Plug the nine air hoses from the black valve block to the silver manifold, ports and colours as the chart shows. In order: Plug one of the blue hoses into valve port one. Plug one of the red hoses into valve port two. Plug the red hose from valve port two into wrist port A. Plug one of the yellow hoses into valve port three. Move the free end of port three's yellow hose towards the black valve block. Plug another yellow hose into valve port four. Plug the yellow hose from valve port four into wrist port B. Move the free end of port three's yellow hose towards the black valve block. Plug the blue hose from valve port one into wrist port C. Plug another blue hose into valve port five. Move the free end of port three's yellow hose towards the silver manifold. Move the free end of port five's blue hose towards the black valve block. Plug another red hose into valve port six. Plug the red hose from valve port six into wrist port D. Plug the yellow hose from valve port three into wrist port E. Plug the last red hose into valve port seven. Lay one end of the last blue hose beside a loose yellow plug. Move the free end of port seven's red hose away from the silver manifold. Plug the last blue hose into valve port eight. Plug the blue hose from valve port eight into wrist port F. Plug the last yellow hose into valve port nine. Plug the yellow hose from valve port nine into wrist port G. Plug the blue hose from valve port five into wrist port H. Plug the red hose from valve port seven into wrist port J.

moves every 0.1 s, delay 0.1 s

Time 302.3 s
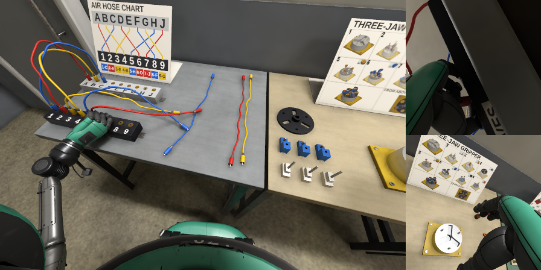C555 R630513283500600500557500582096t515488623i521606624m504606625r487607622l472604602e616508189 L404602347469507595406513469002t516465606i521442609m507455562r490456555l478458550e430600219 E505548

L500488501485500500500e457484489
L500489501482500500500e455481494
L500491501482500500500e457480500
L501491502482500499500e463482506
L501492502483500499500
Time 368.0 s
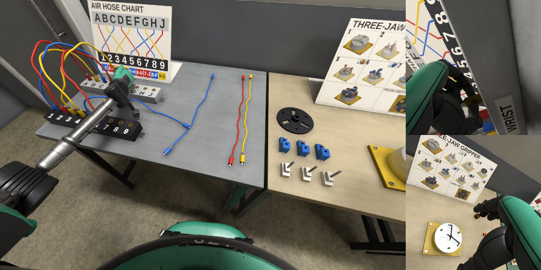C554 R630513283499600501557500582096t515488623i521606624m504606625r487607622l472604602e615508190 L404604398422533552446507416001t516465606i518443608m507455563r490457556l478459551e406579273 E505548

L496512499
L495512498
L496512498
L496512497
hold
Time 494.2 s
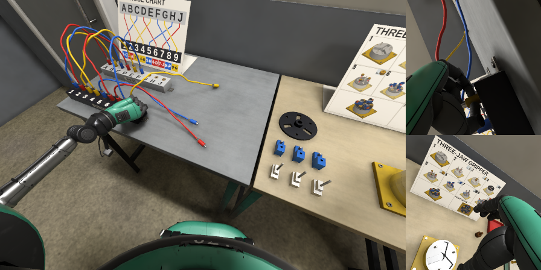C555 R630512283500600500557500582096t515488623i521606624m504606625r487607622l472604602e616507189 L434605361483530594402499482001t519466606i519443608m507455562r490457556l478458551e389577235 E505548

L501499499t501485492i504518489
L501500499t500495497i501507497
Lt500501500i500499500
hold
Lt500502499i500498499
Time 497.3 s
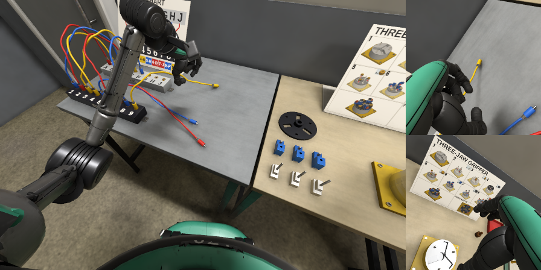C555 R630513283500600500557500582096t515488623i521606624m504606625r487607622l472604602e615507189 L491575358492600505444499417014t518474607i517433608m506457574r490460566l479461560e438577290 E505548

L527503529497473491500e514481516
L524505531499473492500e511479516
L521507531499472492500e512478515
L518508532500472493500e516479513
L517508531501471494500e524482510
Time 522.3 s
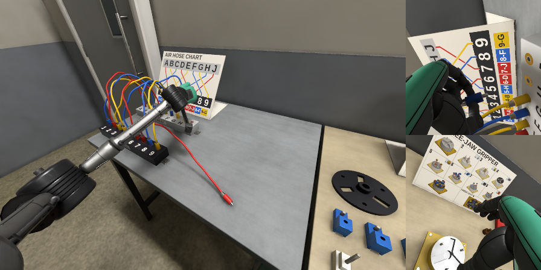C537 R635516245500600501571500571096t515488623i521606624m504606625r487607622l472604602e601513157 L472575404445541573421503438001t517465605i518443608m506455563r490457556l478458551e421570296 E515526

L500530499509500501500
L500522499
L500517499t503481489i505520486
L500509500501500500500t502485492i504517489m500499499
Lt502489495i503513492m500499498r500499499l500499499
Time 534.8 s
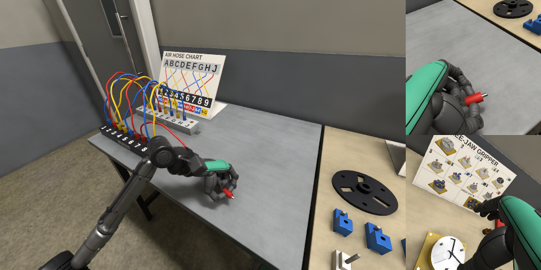C537 R635516245500600501571500571096t515488623i521606624m504606625r487607622l472604602e601513157 L512597308530589466425500434002t517466606i518442607m506456563r490458557l479459551e425600264 E515526

L501500500
Lm500499500r500499499
hold
hold
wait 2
L500487499505500504500
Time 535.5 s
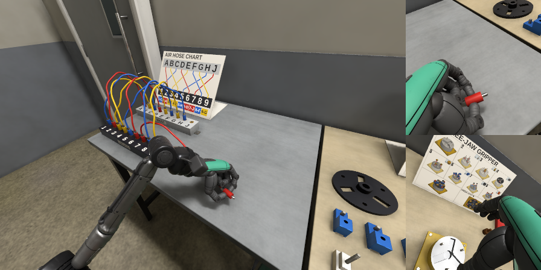C537 R635516245500600501571500571096t515488623i521606624m504606625r487607622l472604602e601513157 L512597308529589466425500434002t517466606i518442607m506455563r490457556l478458551e425600264 E515526

L500472500510500509500
L501454506515501513500t501489494i502512494
L501447515517501515500t502486493i503514493e517466558
L501451530518501516500t502484491i503516490e514456559
L499463545519501516500t503482490i504518489e511455549
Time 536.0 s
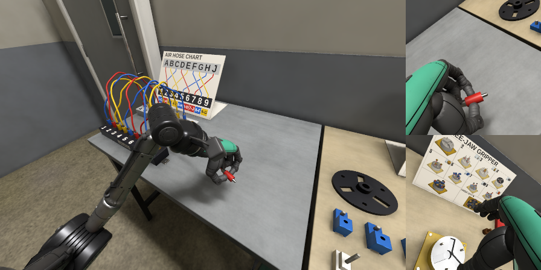C537 R635516245500600501571500571096t515488623i521606624m504606625r487607622l472604602e601513157 L512577314509599489424499435002t517466606i518443608m506455563r490457556l478458551e431587285 E515526

L496474554519501516500t502486493i503514492m500500499r500499499l500499499e507460536
L492481557519501515500i502513492
L488486558520501515500t502484491i503515490
L485489559520501516500t503482490i504517489
L483491559521501516500t503480488i504519487l500501501
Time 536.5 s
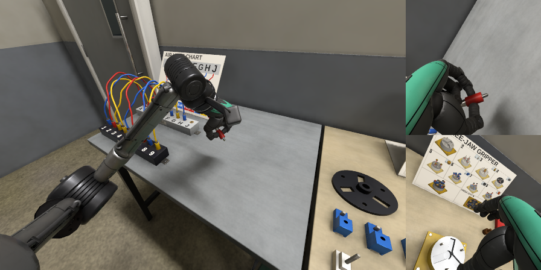C537 R635516245500600501571500571096t515488623i521606624m504606625r487607622l472604602e601513157 L506567344481596521423499436002t517466606i519443608m506455562r490457555l478457550e432570299 E515526

L483492558521501516500t504478486i505521485
L482493558521501516500
L481494558521501516500e497491503
L479497558522502516500e495496501
L477502556522502516500
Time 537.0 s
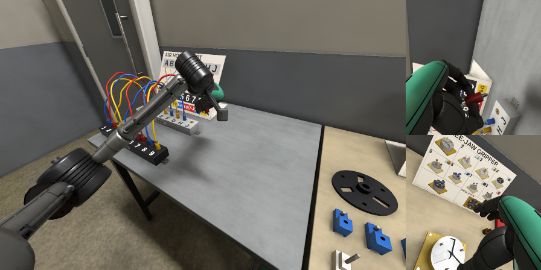C537 R635516245500600501571500571096t515488623i521606624m504606625r487607622l472604602e601513157 L496563375457574552422499437001t517465605i518443607m506455562r490457555l478458551e430563302 E515526

L472511552522501516500
L470518546521501515500
L473520537515502511500
L479516527508502506500
L488510515
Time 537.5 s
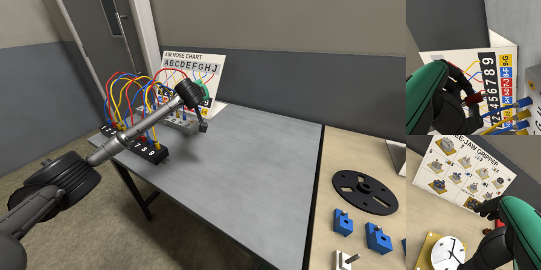C537 R635516245500600501571500571096t515488623i521606624m504606625r487607622l472604602e601513157 L481569397444546569422499438001t517465605i518443607m506455562r490457555l478458551e425564300 E515526

Lt503480488i504519486
Lt502485492i503516490l500499499
Lt502489495i503512493m500499499r499499499
L499500500t502491496i502511494
hold
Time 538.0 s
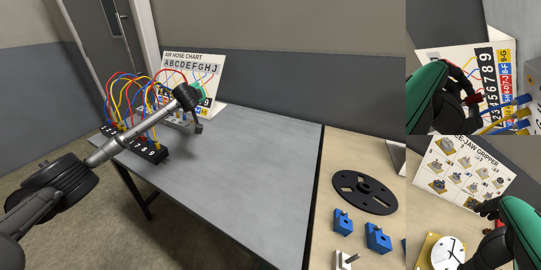C537 R635516245500600501571500571096t515488623i521606624m504606625r487607622l472604602e601513157 L481569398445546570421499438003t517466606i520442608m506454561r489456555l477457550e424564299 E515526

Lt502490495m500501501r500501501
L499500500
hold
hold
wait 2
L499515500506500497500
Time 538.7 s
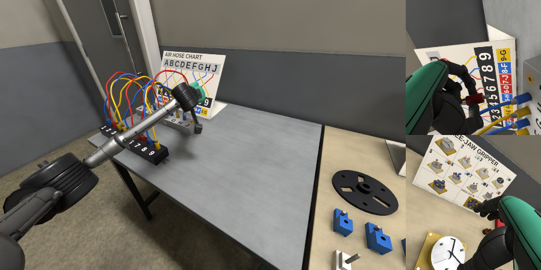C537 R635516245500600501571500571096t515488623i521606624m504606625r487607622l472604602e601513157 L480569398445546570421499438002t517466606i522443608m506455562r490457556l477457550e424564299 E515526

L499529500512499494500
L499536499514500493500t503489494i498512492l501501501
L500530499512500494500t504486493i499514491
L500525499508500497500t502486493i497513493
L500519499t502489495i494509495
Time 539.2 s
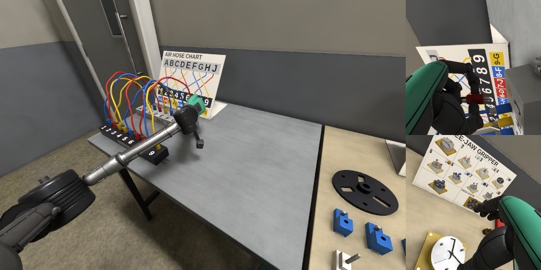C537 R635516245500600501571500571096t515488623i521606624m504606625r487607622l472604602e601513157 L480583398448537577422518440002t517465606i521443608m506455562r490457556l478458551e421574293 E515526

L500510500i499511494e499501498
L500503500
L500499500500500499500
hold
hold
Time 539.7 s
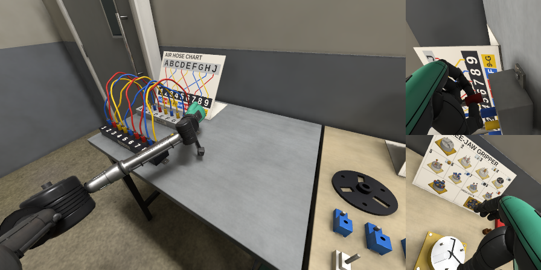C537 R635516245500600501571500571096t515488623i521606624m504606625r487607622l472604602e601513157 L480586398449537578422519440002t517466606i518442608m506455562r490457556l478458551e421575292 E515526

hold
hold
hold
L500501500498500505500
L501502500496500510500
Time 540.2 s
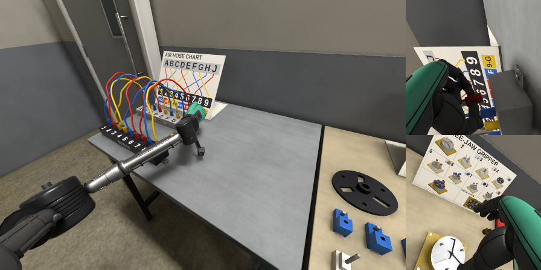C537 R635516245500600501571500571096t515488623i521606624m504606625r487607622l472604602e601513157 L480586398448536577422517440002t517466606i518442608m506455562r490457556l478458551e421575293 E515526

L501502500497500508500
L500502500
L500503499
L500503499
L500503500
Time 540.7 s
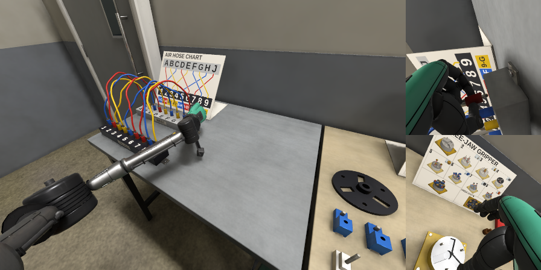C537 R635516245500600501571500571096t515488623i521606624m504606625r487607622l472604602e601513157 L480588398445534576421509439002t517466606i518442608m506455562r490457556l478458551e422574293 E515526

L500504500
Lt503488494i503513492
L499503500t503486493i503515491
Lt504483491i504517489
Lt504481490i504519488
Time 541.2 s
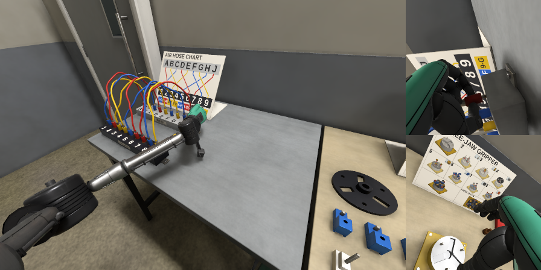C537 R635516245500600501571500571096t515488623i521606624m504606625r487607622l472604602e601513157 L481588398446534577421510439002t516466606i518442608m506455562r490457556l478458551e422574293 E515526

Lt504479488i504521486
L499504500t504478486i505522484
L499507500
L498509500
L497510500
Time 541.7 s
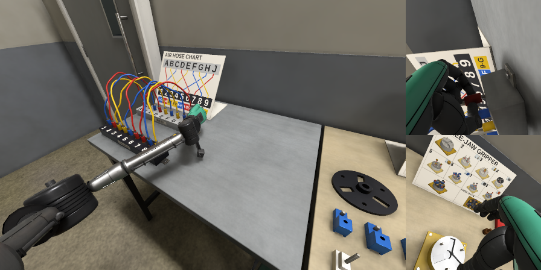C537 R635516245500600501571500571096t515488623i521606624m504606625r487607622l472604602e601513157 L481589398446534577421510440001t515464605i518442608m506455562r490457556l478458551e423575293 E515526

L496512500
L496512500
L496512500
L495512500
L495512499
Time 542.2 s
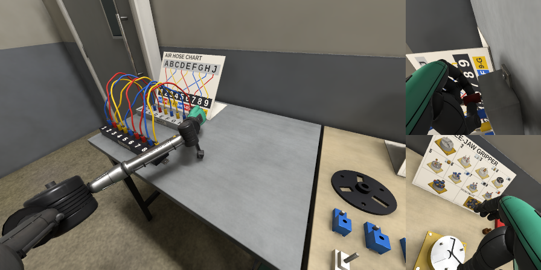C537 R635517245500600501571500571096t515488623i521606624m504606625r487607622l472604602e601513158 L480590398446534577421511440000t515464605i518441608m506455562r490457556l478458551e422575293 E515526

hold
L496511498
hold
hold
hold
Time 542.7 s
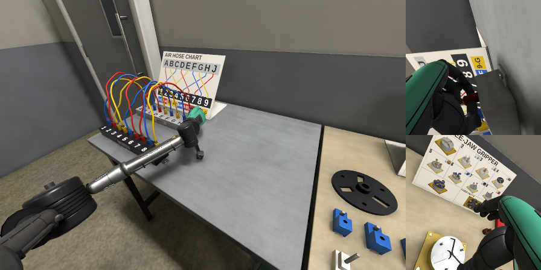C537 R635516245500600501571500571096t515488623i521606624m504606625r487607622l472604602e601513157 L480590398446534577421511439000t515463604i518441608m506455562r490457556l478458551e422575293 E515526

L499504500
L501500501
L501498501
L500497500
L500497500t504480488i505522485
Lt503484492i504519489m500499499r500499499l500499499
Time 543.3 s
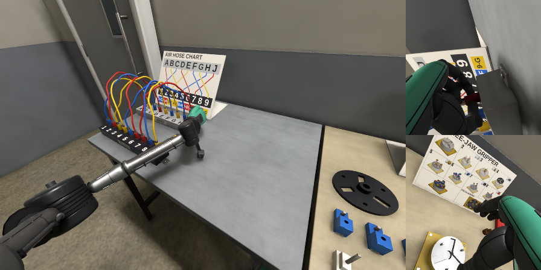C537 R635516245500600501571500571096t515488623i521606624m504606625r487607622l472604602e601513157 L480590398445535576421509439001t517464605i518441608m506455562r490457556l478458551e423575293 E515526

Lt502486493i503517490
Lt503483490i504519488
Lt503481488i504520486m500500501l501500500
Lt501490495i501511494m500500501
L500500499t500500501i499500500m500501500l500500501
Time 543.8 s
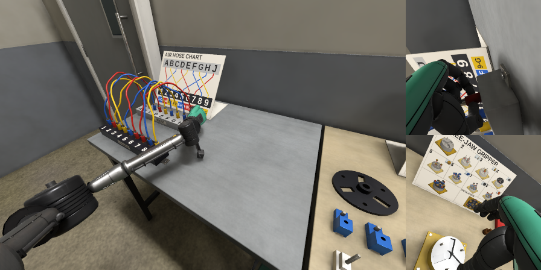C537 R635516245500600501571500571096t515488623i521606624m504606625r487607622l472604602e601513157 L480590398445534576421509439002t517465605i518442609m506454562r490456555l478458550e423575293 E515526

Lt500501500i500499500m500500499l499500500
L500500500t500501500i500498500
Lt500502499i500499499
L500501500t500503500i500498499m500500501r500500501l501500500
L503500496t499509500i499492499m500501505r500502503l501500501
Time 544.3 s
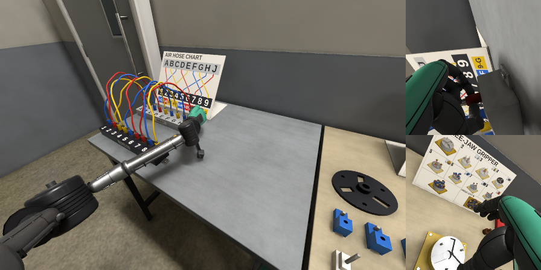C537 R635516245500600501571500571096t515488623i521606624m504606625r487607622l472604602e601513157 L480590398445534576421510439007t517469606i518438609m506454562r490456556l477457550e423575293 E515526

L507497490t500508501m500500507r500503506l501501503
L510493486t500503500i499496499m500502508r500504505l501502504
L511489485m500501507r500501506l501503506
L510486487r500500504l501501503
L509484488m500500504r500499503
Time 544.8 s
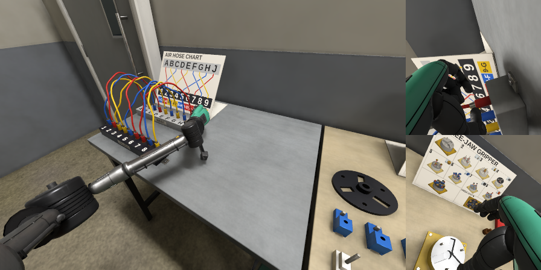C537 R635516245500600501571500571096t515488623i521606624m504606625r487607622l472604602e601513157 L485586392446534576421509439014t517473606i517433608m506456572r490460563l478460556e423575293 E515526

L508482490r500500502l500500502e500494504
L507482490t500500501r500500502
L509478486495500498500
L515471477487500493500l500500502
L520465470480501488500l501500501
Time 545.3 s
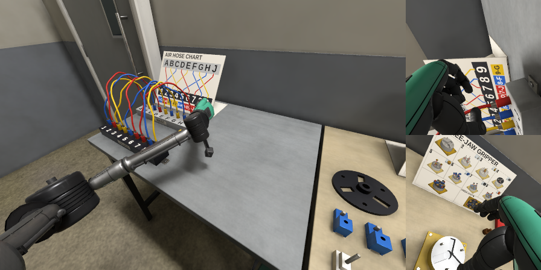C537 R635516245500600501571500571096t515488623i521606624m504606625r487607622l472604602e601513157 L491574383448546572421508439014t517473607i517433608m506456574r490459566l478460559e424572295 E515526

L523465466478501486500
L524469464477501487500l501501501
L525474462477501487500
L525477461477501486500
L526478460477501486500
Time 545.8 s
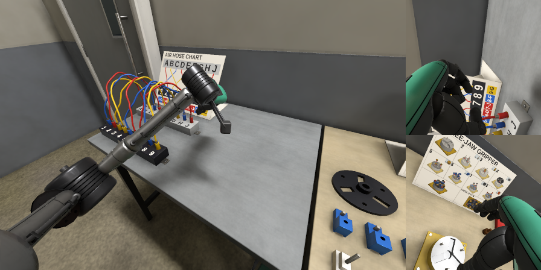C537 R635516245500600501571500571096t515488623i521606624m504606625r487607622l472604602e601513157 L502562366463577551421503438014t517473607i517433608m506456574r490459566l479461560e435568300 E515526

L526479459477501486500
L527480459477501486500
L521485468482501489500
L511492483490501494500
hold
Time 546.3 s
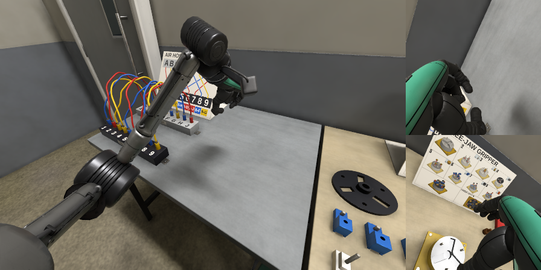C537 R635516245500600501571500571096t515488623i521606624m504606625r487607622l472604602e601513157 L514555349481595525420500440014t517473607i517433608m506456574r490459566l479461560e447566303 E515526

hold
hold
hold
hold
L501500500
hold
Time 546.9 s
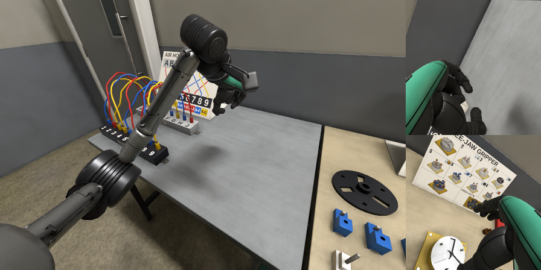C537 R635516245500600501571500571096t515488623i521606624m504606625r487607622l472604602e601513157 L514555349481595524420500440014t517473607i517433608m506456574r490459566l479461560e447566302 E515526

hold
hold
hold
hold
hold
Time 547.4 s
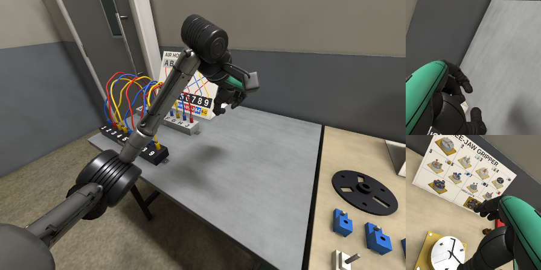C537 R635516245500600501571500571096t515488623i521606624m504606625r487607622l472604602e601513157 L514555349481595524420500440014t517473607i517433608m506456574r490459566l479461560e447566302 E515526

hold
hold
hold
hold
hold
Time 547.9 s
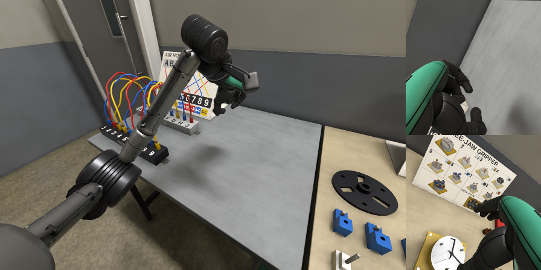C537 R635516245500600501571500571096t515488623i521606624m504606625r487607622l472604602e601513157 L514555349481595524420500440014t517473607i517433608m506456574r490459566l479461560e447566302 E515526

done
